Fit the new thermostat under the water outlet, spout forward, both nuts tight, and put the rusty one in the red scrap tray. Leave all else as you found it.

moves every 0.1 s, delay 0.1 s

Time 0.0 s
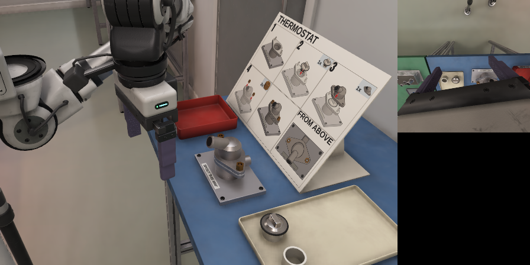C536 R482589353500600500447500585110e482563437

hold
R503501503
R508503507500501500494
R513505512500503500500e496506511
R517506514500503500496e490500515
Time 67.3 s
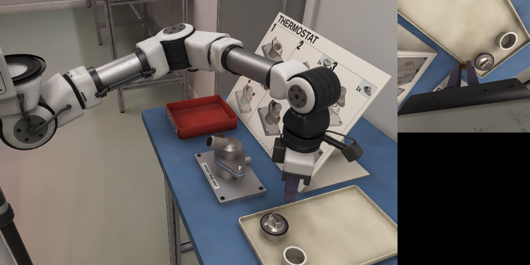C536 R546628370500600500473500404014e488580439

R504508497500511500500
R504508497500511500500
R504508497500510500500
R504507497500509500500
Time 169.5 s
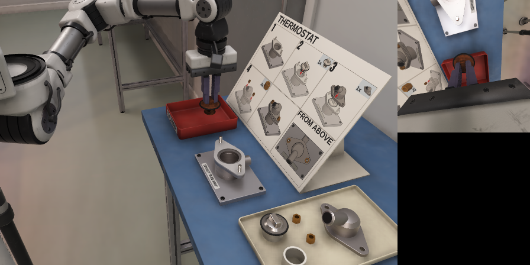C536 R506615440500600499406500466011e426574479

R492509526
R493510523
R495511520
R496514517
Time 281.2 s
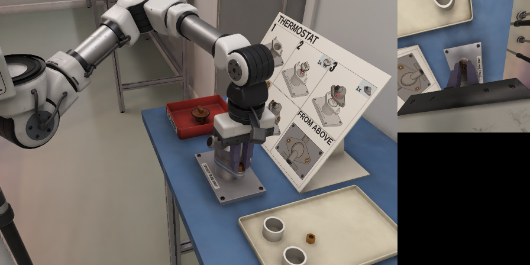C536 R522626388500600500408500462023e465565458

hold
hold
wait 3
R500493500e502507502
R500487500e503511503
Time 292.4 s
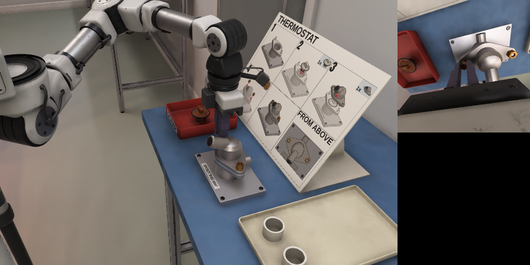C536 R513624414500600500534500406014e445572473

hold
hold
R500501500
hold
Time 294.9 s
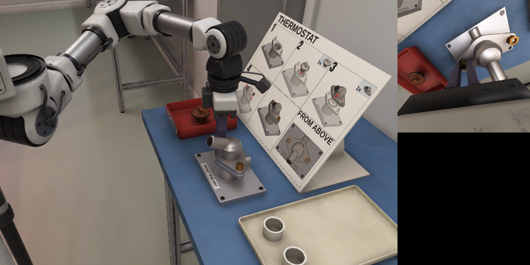C536 R513625414500600500503500400014e446575474

R501500500500516499500
R501500500500516500500
R501500500500516500500
R501500500500516499500
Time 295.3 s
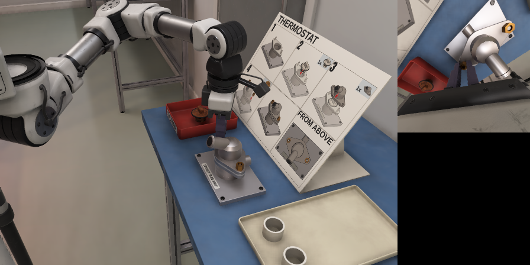C536 R513625414500600500477500403014e446577474

R501500500500516499500
R501500500500516500500
R501500500500516500500
R501500500500516499500
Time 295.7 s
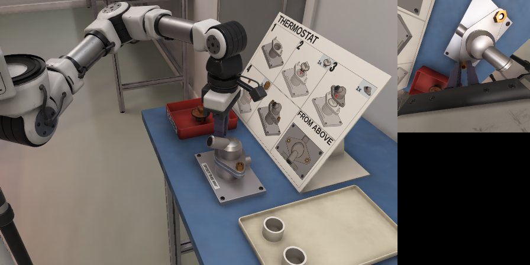C536 R513625414500600500458500409014e447579474

R501500500500516499500
R501500500500516500500
R501500500500513500500
R501500500500507500500
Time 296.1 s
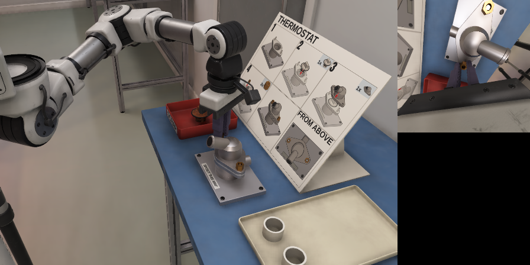C536 R513625414500600500439500421014e447581474

hold
hold
R501500500500507499500
R501500500500522499500
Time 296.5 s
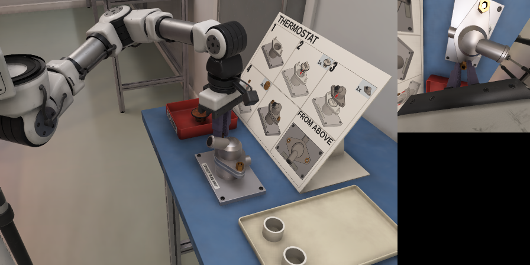C536 R513625414500600500435500424014e448581474

R501500500500534500500
R501500500500539500500
R501500500500540499500
R501500500500540499500
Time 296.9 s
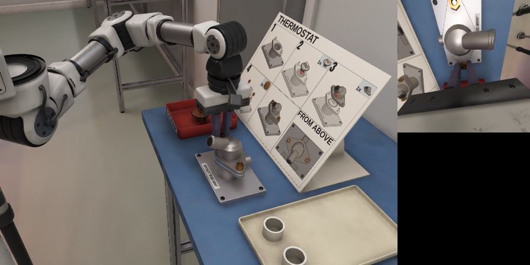C536 R513625414500600500405500470014e449585475

R501500500500539500500
R501500500500539500500
R501500500500539500500
R501500500500540500500
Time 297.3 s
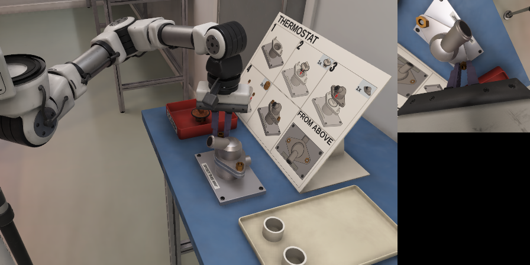C536 R513625414500600500402500519014e450588475

R501500500500540500500
R501500500500539500500
R501500500500539499500
R501500500500540499500
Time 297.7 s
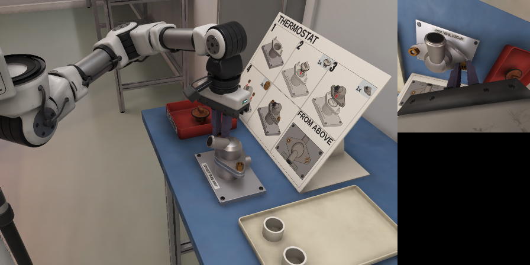C536 R513625414500600500428500569014e451592474

R500500500500540500500
R500500500500539500500
R501500500500539500500
R501500501500539500500
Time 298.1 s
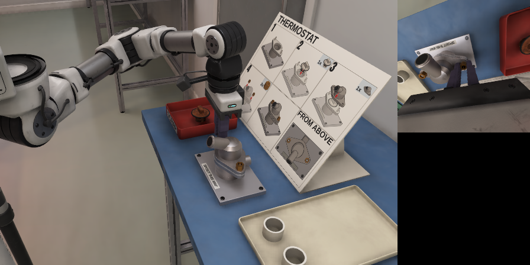C536 R513625414500600500484500599014e452595474

R501500501500539500500
R501500501500537500500
R501500500500525500500
hold
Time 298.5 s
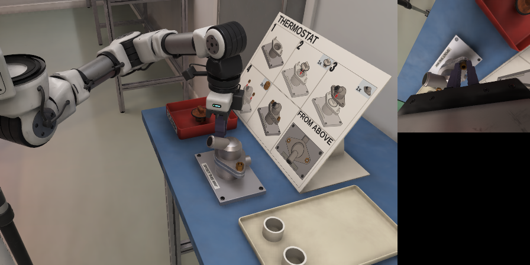C536 R513625414500600500531500595014e453598474

hold
hold
R500500500500500500515
R500500500500500500509
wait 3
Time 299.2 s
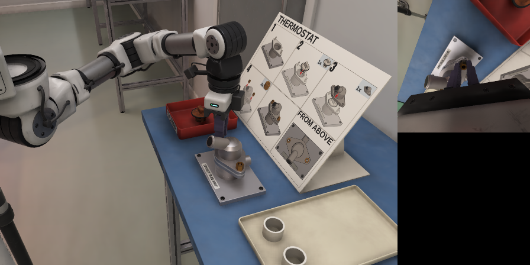C536 R513625414500600500535500594014e453598474

hold
hold
hold
R500500500500489500500
R500500500500465500500
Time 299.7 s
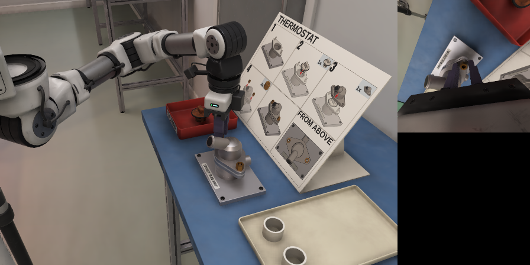C536 R513625414500600500533500594023e453598474

R500500500500446500500
R500500500500440500500
R500500500500439500500
R500500500500439500500
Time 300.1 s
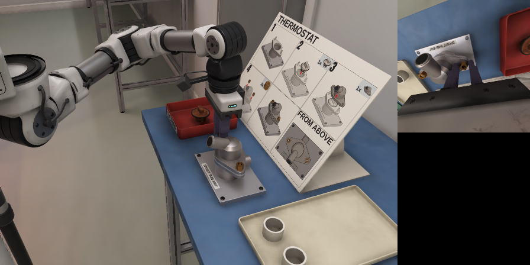C536 R513625414500600500459500591023e452594474

R499500500499438500500
R500500500499438500500
R500500500500439500500
R500500500500439500500
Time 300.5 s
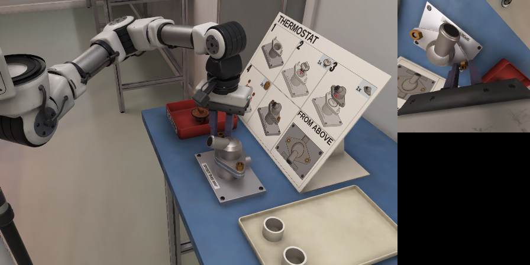C536 R513625414500600500401500514023e449586475

R500499500500439500500
R500500501500439500500
R500500500500438500500
R500500500500438500500
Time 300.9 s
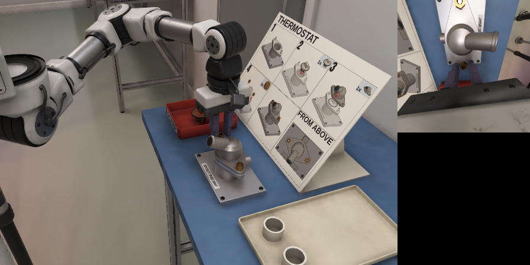C536 R513625414500600500427500431023e446578474

R500500500500450500500
R501500500500474499500
R500500500
R500500500500499500500
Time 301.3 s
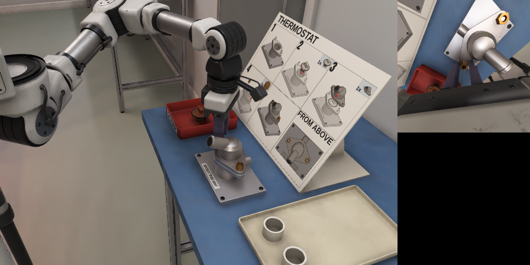C536 R513625414501600500465500406023e445573473

hold
hold
hold
R500500500500500500494
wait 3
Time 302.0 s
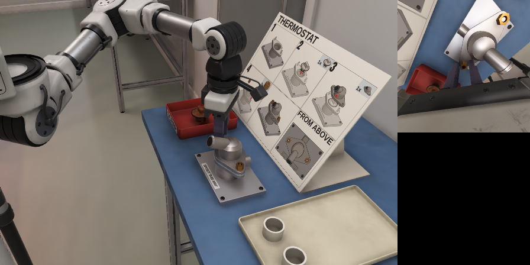C536 R513625414500600500466500406023e445573473

R500500500500500500494
hold
R500500500500500500495
hold
R500500500500500500495
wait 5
R500500500500508500500
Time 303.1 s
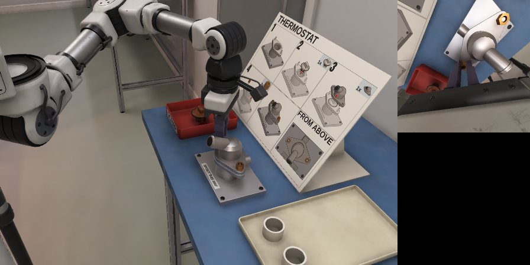C536 R513625414500600500466500406014e445573473

R500500500500524500500
R500500500500536500500
R500500500500540500500
R500500500500540500500
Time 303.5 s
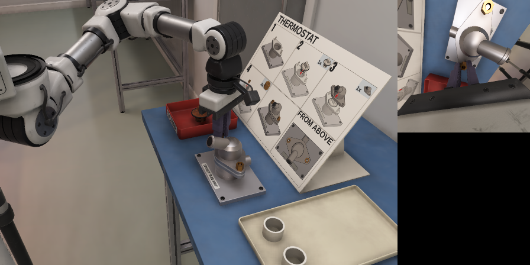C536 R513625414500600500434500425014e446576474

R500500500500541500500
R500500500500541500500
R500500500500541500500
R500500500500541500500
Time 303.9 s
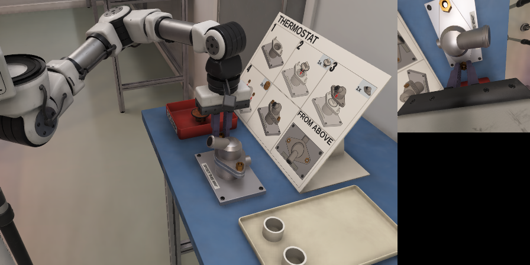C536 R513625414500600500403500475014e447581474

R500500501500541500500
R500500501500540500500
R500500501500540500500
R500500500500541500500
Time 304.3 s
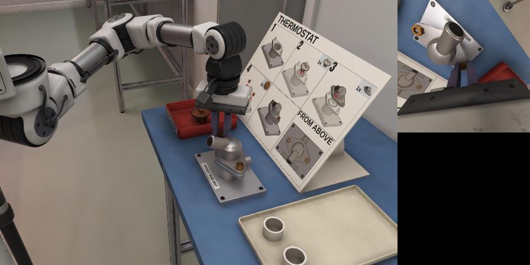C536 R513625414500600499406500534014e449586475

R500500500500541500500
R500500500500541500500
R500500500500540500500
R500500500500540500500
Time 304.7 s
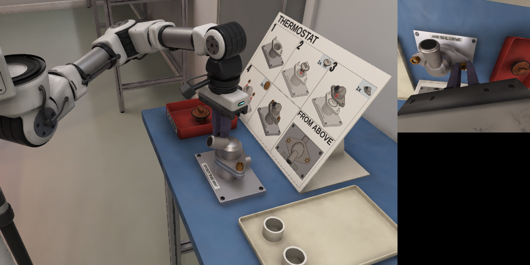C536 R513625414500600499442500581014e450590475

R500500500500541500500
R500500500500541500500
R500500500500541500500
R500500501500541500500
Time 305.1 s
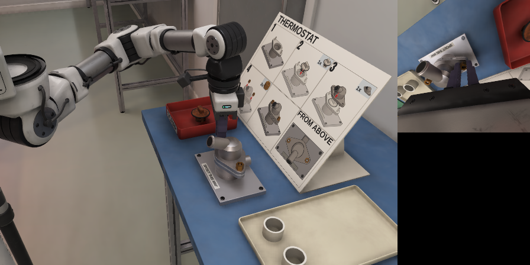C536 R513625414499600500505500600014e452594474

R500500500500533500500
R500500500500517500500
R500500500500505500500
hold
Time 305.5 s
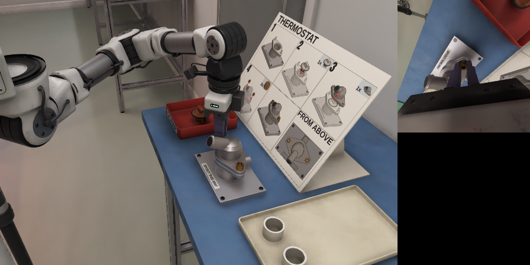C536 R513625414499600500534500594014e452596474

hold
R500500500500500500515
R500500500500500500509
hold
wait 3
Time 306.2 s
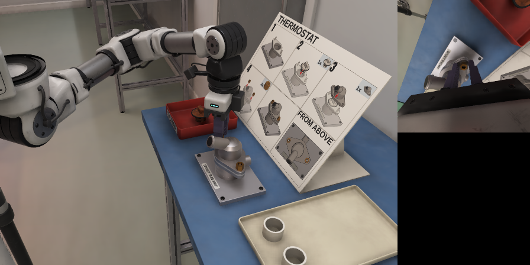C536 R513625414499600500535500594023e452596474

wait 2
R500500500500489500500
R500500500500465500500
R500500500500447500500
R500500500500440500500
